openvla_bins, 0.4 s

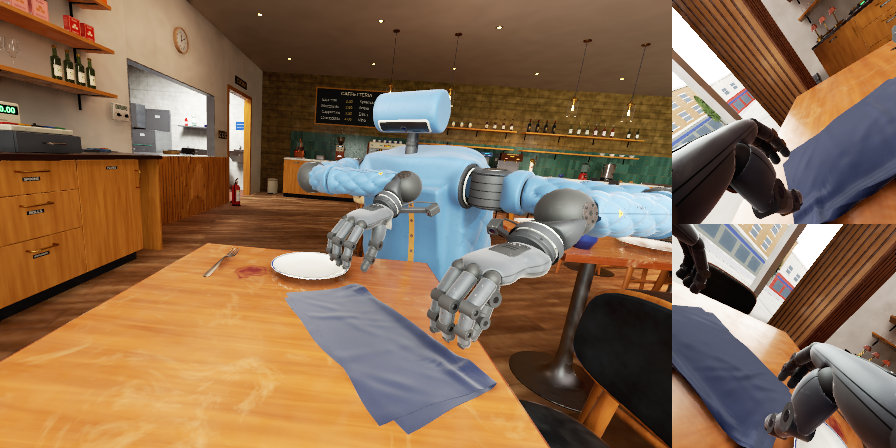R 38 77 630, -31 95 0, -69 -23 -68, 47, tips 17 14 124, 26 78 125, 6 78 125, -15 78 121. L 160 135 407, -35 94 5, 81 27 52, 47, tips 17 -15 123, 26 -78 125, 6 -78 124, -15 -78 121. Camera 279, 7 -97 -21

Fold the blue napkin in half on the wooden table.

70 132 79 141 100 111 120 128 128 128 128 128 128 128 128 128 128 128 128 68 132 82 136 130 114 121 128 128 128 128 128 128 128 128 128 128 128 128
